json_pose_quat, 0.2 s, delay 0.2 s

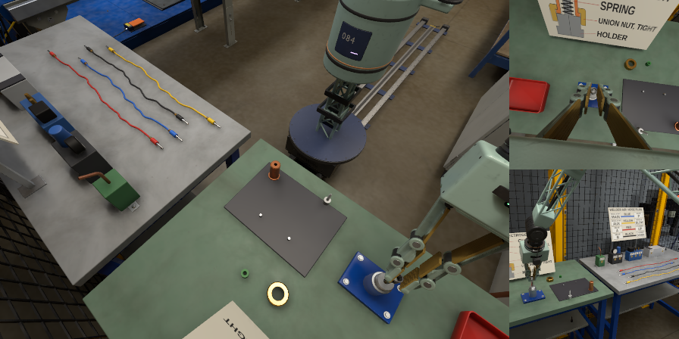R 866 478 131, 47 0 -88, 0 -100 0, 16. Camera 1090 322 588, -40 -34 -85, -66 75 0
{"arm": {"position": [0.866, 0.478, 0.131], "rotation": [0.001, -0.971, 0.002, -0.240], "gripper": 0.016}}

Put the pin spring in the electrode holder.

{"arm": {"position": [0.866, 0.479, 0.109], "rotation": [0.002, -0.971, 0.001, -0.240], "gripper": 0.012}}
